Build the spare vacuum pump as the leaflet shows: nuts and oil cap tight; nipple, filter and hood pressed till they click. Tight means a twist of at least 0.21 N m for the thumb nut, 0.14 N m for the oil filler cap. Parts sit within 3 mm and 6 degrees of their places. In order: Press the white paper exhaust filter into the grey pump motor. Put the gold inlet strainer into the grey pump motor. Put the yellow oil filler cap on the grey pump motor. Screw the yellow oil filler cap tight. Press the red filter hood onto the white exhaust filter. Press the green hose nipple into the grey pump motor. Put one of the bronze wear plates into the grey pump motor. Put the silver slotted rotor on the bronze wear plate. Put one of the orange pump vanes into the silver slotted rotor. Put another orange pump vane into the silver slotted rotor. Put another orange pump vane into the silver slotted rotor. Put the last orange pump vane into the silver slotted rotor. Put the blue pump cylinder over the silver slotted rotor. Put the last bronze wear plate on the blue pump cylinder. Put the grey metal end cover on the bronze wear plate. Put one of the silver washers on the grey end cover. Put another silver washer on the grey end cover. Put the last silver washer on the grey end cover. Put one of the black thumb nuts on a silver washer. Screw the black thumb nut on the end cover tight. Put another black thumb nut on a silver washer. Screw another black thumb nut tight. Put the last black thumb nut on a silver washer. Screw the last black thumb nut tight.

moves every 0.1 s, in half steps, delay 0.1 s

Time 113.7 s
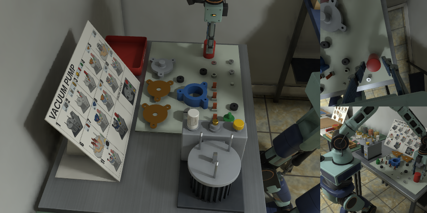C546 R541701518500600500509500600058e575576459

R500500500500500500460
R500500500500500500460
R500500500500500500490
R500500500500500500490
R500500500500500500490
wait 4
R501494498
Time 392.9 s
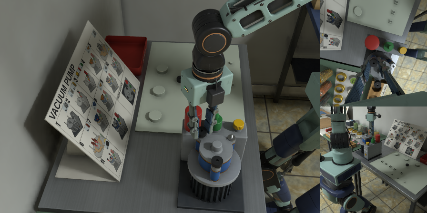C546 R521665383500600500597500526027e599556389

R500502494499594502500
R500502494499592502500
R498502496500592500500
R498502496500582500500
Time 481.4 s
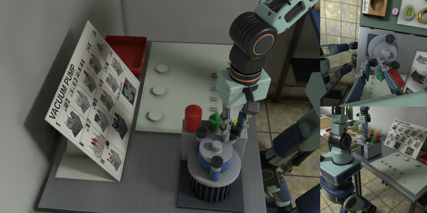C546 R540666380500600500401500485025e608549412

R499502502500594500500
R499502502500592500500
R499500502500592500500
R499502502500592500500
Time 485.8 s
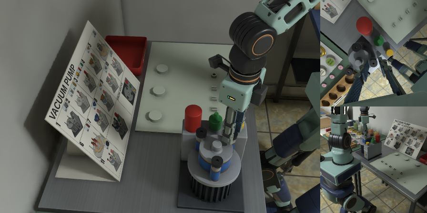C546 R539666381500600500550500586035e608549410

R501500498500396500500
R500500500500398500500
R500500500500398500500
R500500500500398500500
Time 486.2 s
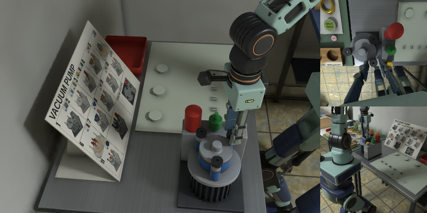C546 R539666381500600500465500594035e608549411

R500500500500398500500
R500500500500396500500
R500500500500398500500
R500500500500398500500
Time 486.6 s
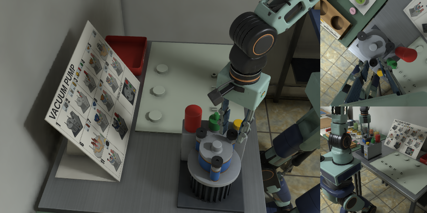C546 R540666381500600500414500551035e608549411

R500500500500396500500
R498500499500396500500
R500500500500400500500
R500500500500408500500
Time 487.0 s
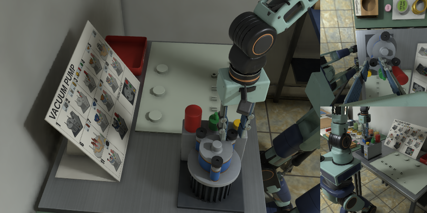C546 R540666380500600500406500466035e607549412

R502500501502424501500
R501500498502442501500
R500500500500458500500
R500500500500478500500
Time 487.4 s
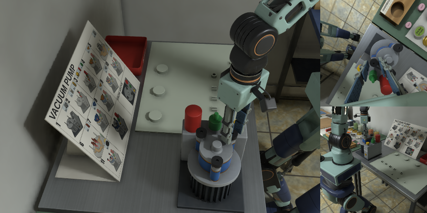C546 R540666381500600501429500430035e607549413

hold
hold
hold
R500500500500500500465
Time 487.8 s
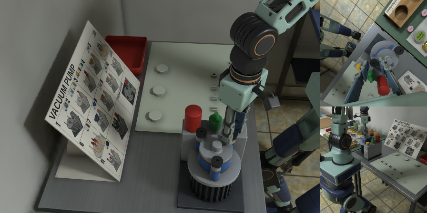C546 R540666381500600501433500426035e607549413

hold
hold
hold
hold
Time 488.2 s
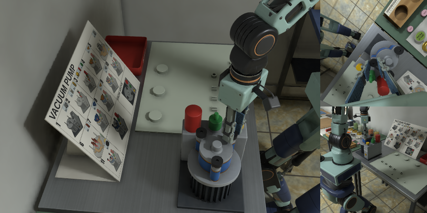C546 R540666380499600500433500426025e607549413

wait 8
R500500500
hold
hold
hold
hold
hold
hold
R500500500500506500500
R500500500500518500500
R500500500500528500500
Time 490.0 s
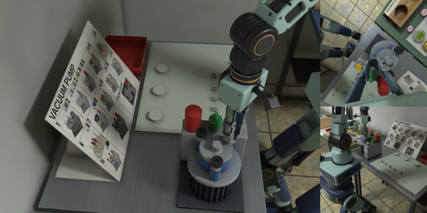C546 R540666380500600500432500427025e607549413

R500500500500530500500
R500500500500530500500
R500500500500530500500
R500500500500530500500
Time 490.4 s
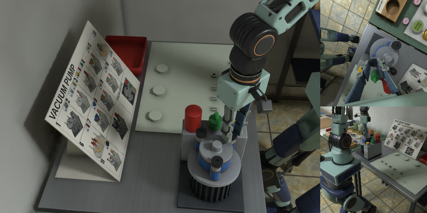C546 R540666380500600501416500446025e607549412

R500500500500530500500
R500500500500530500500
R500500500500530500500
R500500500500530500500
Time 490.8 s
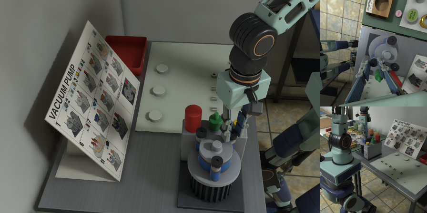C546 R540666380500600501406500466025e607549412

R500500500500532500500
R500500500500532500500
R500500500500530500500
R500500500500530500500
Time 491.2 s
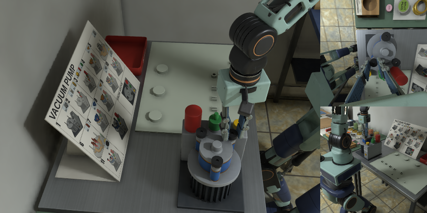C546 R540666380500600501401500489025e607549412

R500500500500530500500
R500500500500530500500
R500500500500530500500
R500500500500526500500
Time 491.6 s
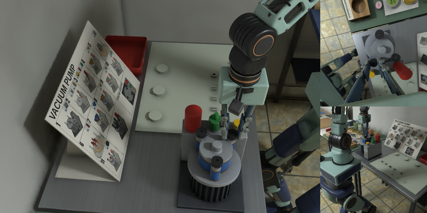C546 R540666380500600501401500512025e607549412

hold
hold
R500500500500504500500
R500500500500528500500
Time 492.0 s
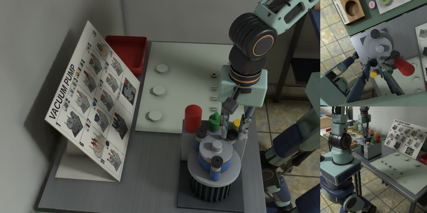C546 R540666380500600501402500521025e607549412

R500500500500554500500
R500500500500568500500
R499500502500572500500
R499500502499570502500
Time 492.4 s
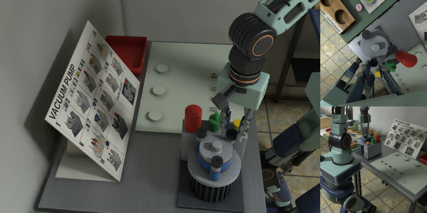C546 R540666380501600500415500553025e607549411

R500500500499572502500
R500500500500572500500
R500500500500572500500
R499500502500572500500
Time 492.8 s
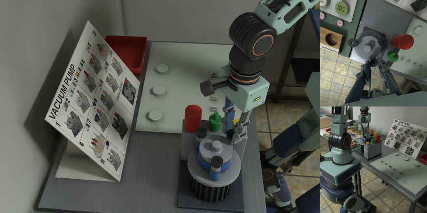C546 R539666380500600500460500592025e608549411

R499500502500572500500
R500500500500572500500
R500500500500572500500
R500500500500570500500
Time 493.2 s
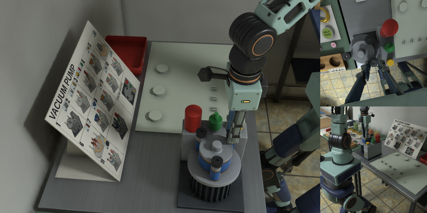C546 R539666381500600500514500599025e608549410

R500500500500570500500
R500500500500572500500
R500500500500572500500
R500500500500570500500
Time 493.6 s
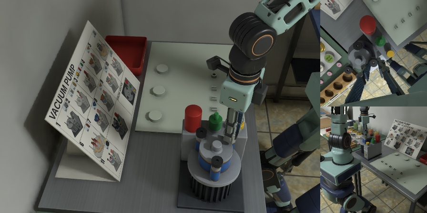C546 R539666381500600500563500578025e608549410

R500500500500572500500
R500500500500572500500
R500500500500570500500
R500500500500572500500
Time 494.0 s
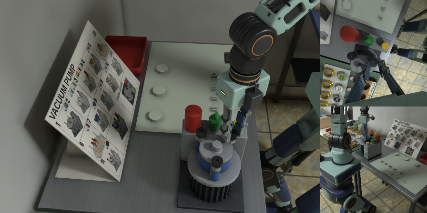C546 R540666381500600500594500534025e608549409

R500500500500572500500
R500500500500570500500
R500500500500570500500
R500500500500570500500
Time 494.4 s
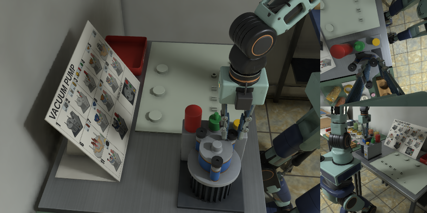C546 R540666381500600500599500487025e609549409

R500500500500572500500
R500500500500568500500
R500500500500546500500
hold
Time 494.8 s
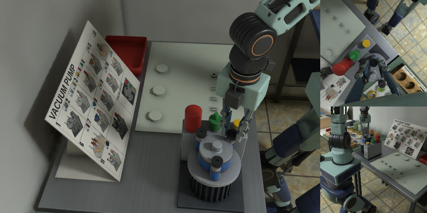C546 R540666381500600500576500436025e609549408

hold
R500500500500500500514
hold
hold
